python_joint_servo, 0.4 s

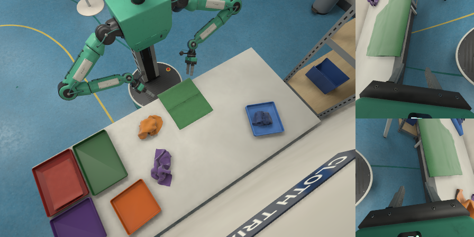R joints 38 65 -100 140 -18 -49 10, 343 -157 759, 60 47 -65, 74 0 68, 56. L joints 51 68 -113 141 -21 -46 16, 342 179 760, 59 -47 -66, -75 1 -67, 58. Torso joints 596. Base. Camera 1019 -326 2015, -31 17 -94, 53 85 -1
right.servo_j([0.669, 1.139, -1.743, 2.452, -0.320, -0.850, 0.170])
right.gripper.move(0.056)
left.servo_j([0.882, 1.195, -1.967, 2.454, -0.363, -0.796, 0.278])
left.gripper.move(0.058)
torso.move(0.596)
base.move(0.000, 0.000, 0.000)

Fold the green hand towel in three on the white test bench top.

right.servo_j([0.536, 1.112, -1.743, 2.403, -0.776, -0.912, 0.288])
right.gripper.move(0.063)
left.servo_j([0.711, 1.169, -1.931, 2.407, -0.822, -0.902, 0.398])
left.gripper.move(0.062)
torso.move(0.594)
